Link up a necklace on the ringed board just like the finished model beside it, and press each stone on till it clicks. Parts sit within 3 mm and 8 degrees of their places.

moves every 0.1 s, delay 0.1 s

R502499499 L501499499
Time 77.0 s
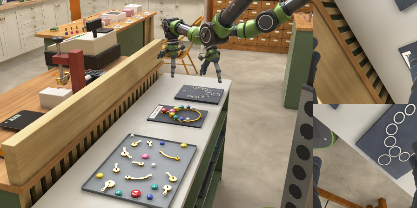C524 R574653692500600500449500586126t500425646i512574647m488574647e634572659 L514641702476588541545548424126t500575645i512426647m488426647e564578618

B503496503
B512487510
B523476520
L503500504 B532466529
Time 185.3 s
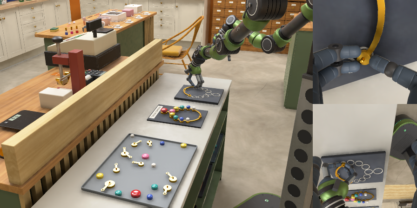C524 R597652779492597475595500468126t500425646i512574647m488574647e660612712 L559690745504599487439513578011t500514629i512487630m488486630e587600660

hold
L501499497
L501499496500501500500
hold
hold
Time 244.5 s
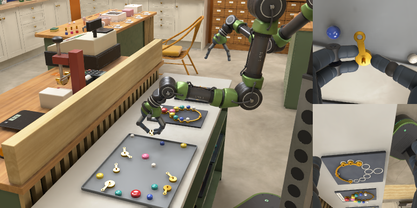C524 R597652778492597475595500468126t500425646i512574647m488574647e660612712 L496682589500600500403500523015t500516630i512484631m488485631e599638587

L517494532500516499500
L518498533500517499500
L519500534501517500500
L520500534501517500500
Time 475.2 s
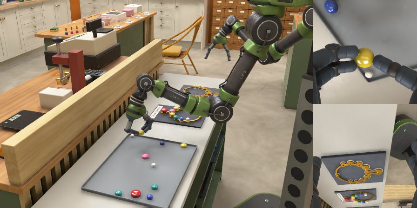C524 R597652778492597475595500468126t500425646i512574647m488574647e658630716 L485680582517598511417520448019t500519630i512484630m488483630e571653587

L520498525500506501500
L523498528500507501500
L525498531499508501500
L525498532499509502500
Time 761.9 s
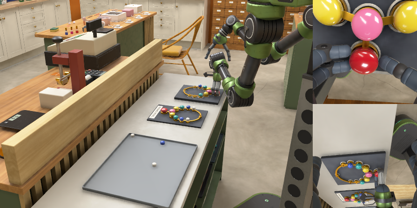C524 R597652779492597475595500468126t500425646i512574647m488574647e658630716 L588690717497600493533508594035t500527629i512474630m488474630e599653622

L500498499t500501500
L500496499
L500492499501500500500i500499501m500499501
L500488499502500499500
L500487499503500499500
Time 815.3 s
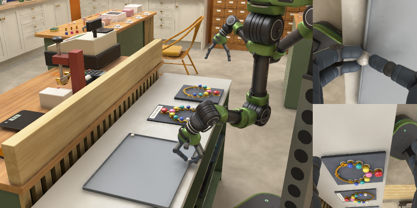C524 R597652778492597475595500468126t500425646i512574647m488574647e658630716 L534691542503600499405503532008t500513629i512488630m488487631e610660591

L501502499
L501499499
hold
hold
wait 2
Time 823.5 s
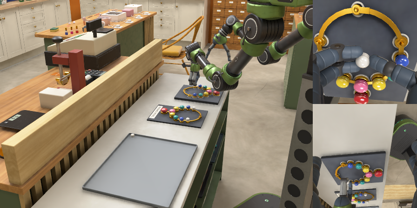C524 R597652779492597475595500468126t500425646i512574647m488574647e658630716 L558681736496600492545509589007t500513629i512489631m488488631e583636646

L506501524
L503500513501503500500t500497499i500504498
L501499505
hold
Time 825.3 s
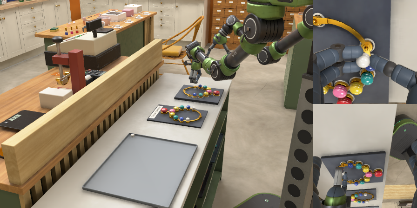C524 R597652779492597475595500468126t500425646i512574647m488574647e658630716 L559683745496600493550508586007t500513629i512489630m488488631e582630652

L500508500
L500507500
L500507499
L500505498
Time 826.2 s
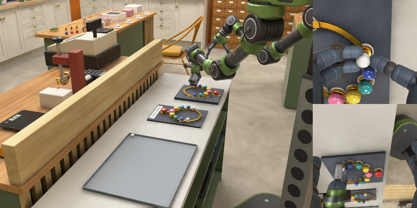C524 R597652779492597475595500468126t500425646i512574647m488574647e658630716 L559687745496600494551508586007t500513629i512489630m488488631e582630652

Lt500497498m500502499
L501500499
L501501499
L501502499
hold
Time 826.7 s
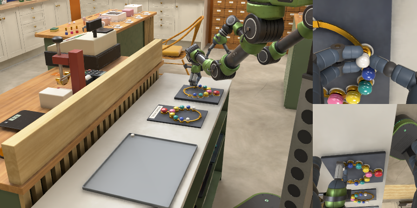C524 R597652779492597475595500468126t500425646i512574647m488574647e658630716 L560687745496600493550508586007t500513629i512489630m488488631e582630652

L500501499
L500501498
hold
L500501498
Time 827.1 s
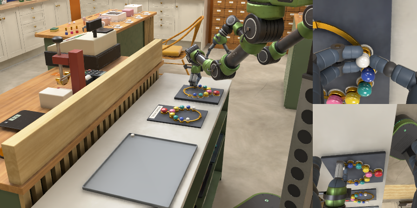C524 R597652779492597475595500468126t500425646i512574647m488574647e658630716 L560688745496600494551508586007t500513629i512489630m488488631e582630652

hold
L500500499
L500500500
L500500499
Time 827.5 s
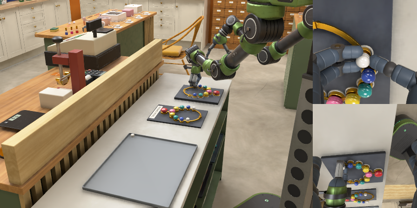C524 R597652779492597475595500468126t500425646i512574647m488574647e658630716 L559689745496600493550508586007t500513629i512489630m488488631e582630652

L500501499
hold
L500501498
hold
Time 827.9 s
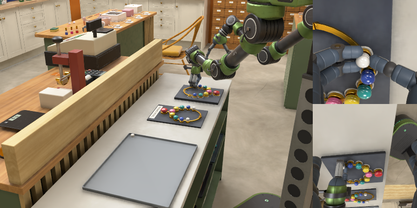C524 R597652779492597475595500468126t500425646i512574647m488574647e658630716 L559689746496600494551508586007t500513629i512489630m488488631e582630652

L500501498
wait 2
Lt500497499i500503498
Lm500503499
Lt500496498
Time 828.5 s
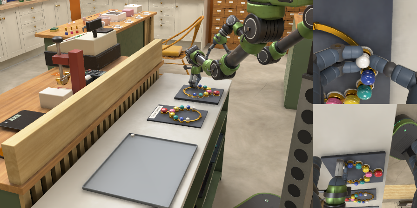C524 R597652779492597475595500468126t500425646i512574647m488574647e658630716 L559689746496600494551508586007t500513629i512489630m488488630e582630652

Lt500495498i500504498m500504499
Lt500494497m500505498
L500499498t500495498m500503499
Lt500499499i500501499m500501499
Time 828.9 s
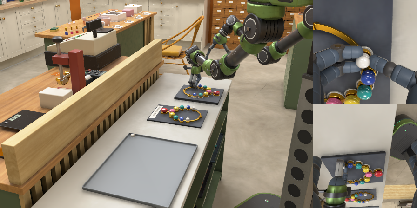C524 R597652779492597475595500468126t500425646i512574647m488574647e658630716 L559689745496600494551508586006t500512629i512489630m488489630e582630652

Lt500501500i500499500m500499500
Lt500503500i500498500m500498500
Lt500504500i500497500m500496500
Li500497500
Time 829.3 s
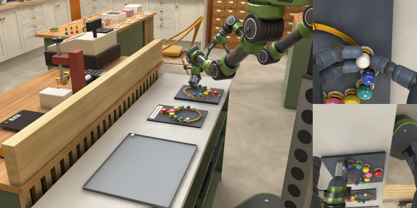C524 R597652779492597475595500468126t500425646i512574647m488574647e658630716 L559689745496600493550508586010t500514629i512488630m488487631e582630652

Lm500497500
Li500497500m500498500
hold
L500497499
L500495499t500501501
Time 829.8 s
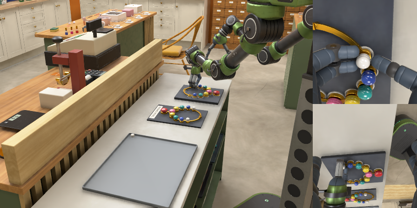C524 R597652779492597475595500468126t500425646i512574647m488574647e658630716 L559689745496600493551508586016t500517629i512484630m488484631e582630652

L500492499501500499500
L500490498502500499500i500500501
L500489498503500498500
L499489498503500498500
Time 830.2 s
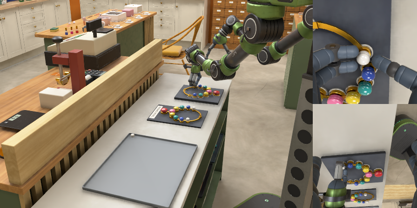C524 R597652779492597475595500468126t500425646i512574647m488574647e658630716 L559687745497600495551506586017t500518630i512484631m488483631e582631651

L499491498
L499494498502500499500
hold
hold
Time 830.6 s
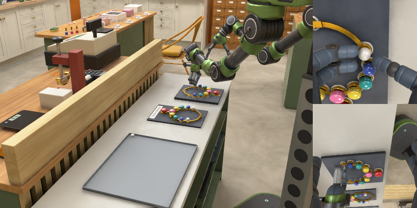C524 R597652779492597475595500468126t500425646i512574647m488574647e658630716 L559684745498600498551503586017t500518630i512484631m488483631e582632650

hold
Lt500495500i500505500m500504500
Lm500505500
Lt500495500i500505500m500505500
Lt500495500i500506500m500505500
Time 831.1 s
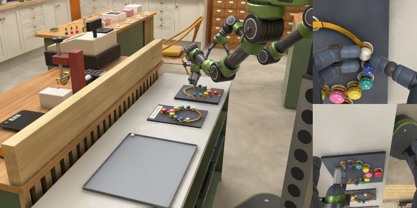C524 R597652779492597475595500468126t500425646i512574647m488574647e658630716 L559684745498600498551503586009t500513630i512488631m488487631e582632650

Lt500495500i500506500m500505500
Lt500495500i500506500m500505500
Lt500495500i500505500m500505500
Lt500499499i500501499m500501499
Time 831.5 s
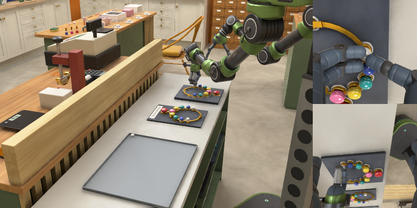C524 R597652779492597475595500468126t500425646i512574647m488574647e658630716 L559684745498600498551503586000t500508630i512494631m488493631e582632650

Lt500497498i500503498m500502499
Lt500495497i500504498m500504498
Lt500493496i500506497m500505498
hold
hold
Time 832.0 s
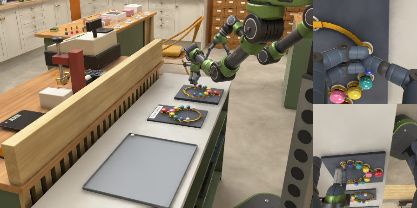C524 R597652779492597475595500468126t500425646i512574647m488574647e658630716 L559684745498600498551503586000t500504628i512497630m488496629e582632650

Lm500503498
L501499499
L501500499
L501501499m500503499
L500502499
L500502499
L500502499
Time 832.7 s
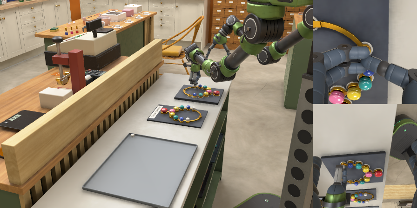C524 R597652779492597475595500468126t500425646i512574647m488574647e658630716 L559685746498600498551503586000t500504627i512497630m488496629e582632650

L500502498t500496498
L500503498
L500503498
L500504498
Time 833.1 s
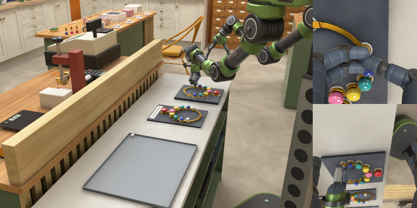C524 R597652779492597475595500468126t500425646i512574647m488574647e658630716 L559685746498600498551502586000t500503627i512497629m488496629e582632650

hold
L500504497
L500504497
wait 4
L500502497
L500499497
L500494498
L500490498
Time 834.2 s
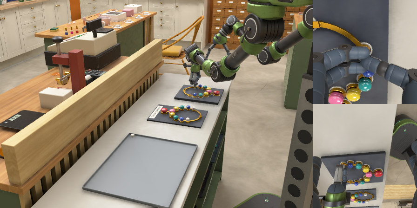C524 R597652779492597475595500468126t500425646i512574647m488574647e658630716 L559685745498600498551503586000t500504627i512497629m488496629e582632650

L500486498t500501499i500499499m500499499
L500485498t500509501i500491501m500491501
L500488498t500514502i500486501m500486501
L500492499t500514502i500487501
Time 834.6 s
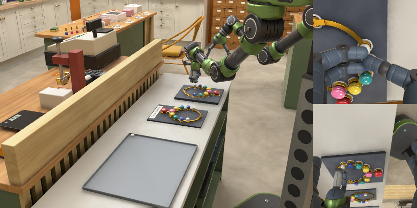C524 R597652779492597475595500468126t500425646i512574647m488574647e658630716 L559681745498600498551503586008t500513629i512488630m488488630e582632650

L500495499t500509501i500491501
hold
hold
hold
L500499497i500501500
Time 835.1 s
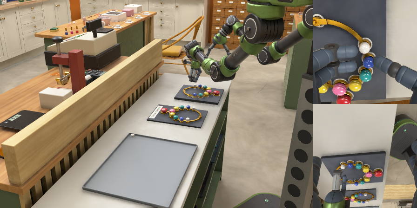C524 R597652779492597475595500468126t500425646i512574647m488574647e658630716 L559680745498600498551503586020t500519629i512482631m488482630e582632650

L498499494500499500500t500498499i500502499m500502499
L494498486500497500500t500498500i500501500m500501500
L488497477500494500500t500498499i500502499m500502499
L481495466500492500500t500496498i500503499m500503499
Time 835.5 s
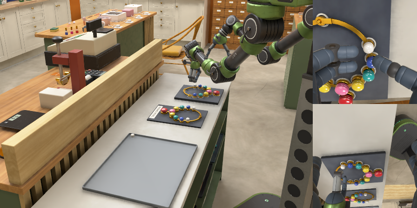C524 R597652779492597475595500468126t500425646i512574647m488574647e658630716 L557679741498600498547503588016t500517629i512484630m488484630e582634647

L475494457500490500500t500500501i500500501m500500501
L470494451500488500500i500499501
L468495448500487500500
L468496447500487500500i500499500
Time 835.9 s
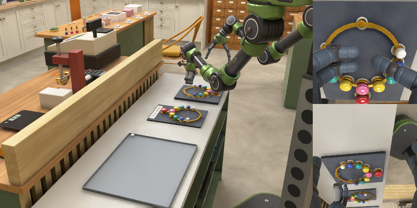C524 R597652779492597475595500468126t500425646i512574647m488574647e658630716 L548678726499600498536502593016t500517630i512484631m488484631e581643636

L469497446500487500500
L470498446499487500500
L469499446499487500500
L468500445499487500500
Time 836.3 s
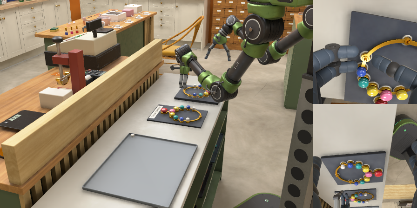C524 R597652779492597475595500468126t500425646i512574647m488574647e658630716 L536677706499600498519502598017t500517630i512483631m488484631e580649624

L468501445500487500500
L469501445500487500500
L471500446499487500500
L471499446499487500500
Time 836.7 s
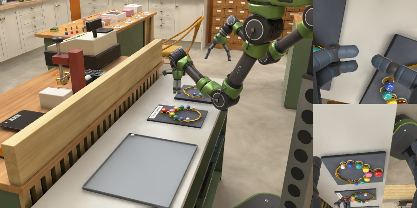C524 R597652779492597475595500468126t500425646i512574647m488574647e658630716 L526677689500600498505502600017t500517630i512483631m488484631e581653613

L471498446499487500500
L470499445500487500500
L470499446500487500500
L470500446499487500500
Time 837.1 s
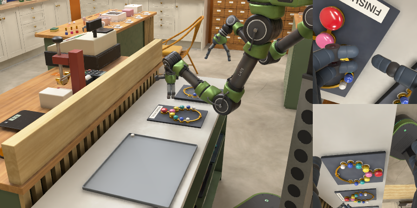C524 R597652779492597475595500468126t500425646i512574647m488574647e658630716 L516677670500600499489501599017t500517630i512483631m488484631e581655606

L469499446499487500500
L468499446499487500500
L467500445500487500500
L467499445499487501500
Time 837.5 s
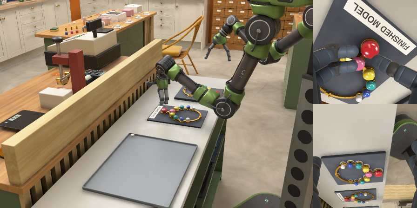C524 R597652779492597475595500468126t500425646i512574647m488574647e658630716 L505677652501600498474502597017t500517630i512483631m488484631e580655600

L468500444499487501500
L468500446499487501500
L469503447500487500500
L469505447500486500500
